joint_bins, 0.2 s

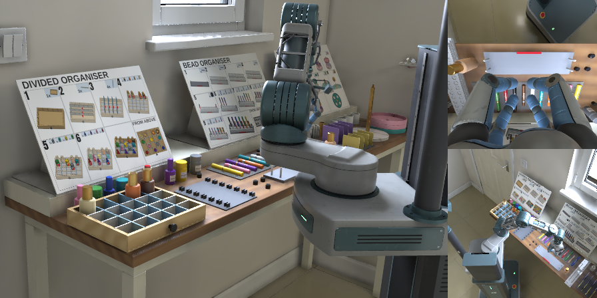R joints 40 69 39 75 0 67 -108, 36 -547 139, 0 1 -100, 100 -1 0, 33, tips 0 -26 158, 26 0 158, 0 26 158, -25 0 158. Torso joints 589. Base. Camera 512 1222 589, -13 -95 -29, -99 12 5

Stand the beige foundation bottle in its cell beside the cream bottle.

154 110 146 97 128 140 120 51 128 128 128 128 128 128 128 128 128 128 128 128 129 128 128 128
